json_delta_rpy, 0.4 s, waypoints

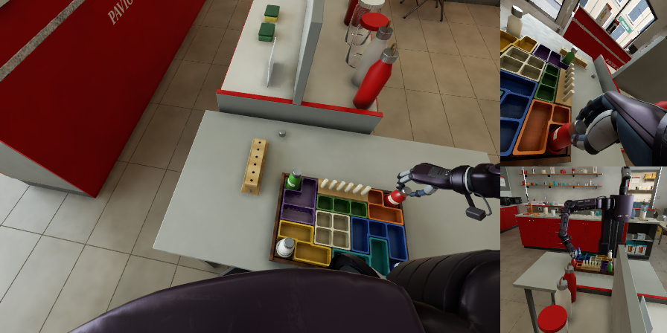R 295 -474 116, 1 2 -100, 76 65 1, 17, tips 13 23 104, 20 53 105, 5 52 105, -9 36 47, -18 36 42. Base. Camera 114 -14 700, 48 -7 -88, -15 -99 0

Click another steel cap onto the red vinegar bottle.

{"arm": {"position": {"x": -0.2, "y": -0.4, "z": -4.2}, "rotation": {"roll": -0.1, "pitch": 0.0, "yaw": 0.0}, "grip": 0.14, "thumb": {"thumb_x": 0.0, "thumb_y": -0.8, "thumb_z": -0.1}, "index": {"index_x": 0.0, "index_y": -0.8, "index_z": 0.0}, "middle": {"middle_x": 0.0, "middle_y": -0.7, "middle_z": 0.3}, "ring": {"ring_x": 0.7, "ring_y": -1.6, "ring_z": 0.3}, "little": {"little_x": 0.3, "little_y": 0.0, "little_z": -0.2}}, "base": {"forward": 0.3, "left": 0.5, "turn_left": 0.0}}
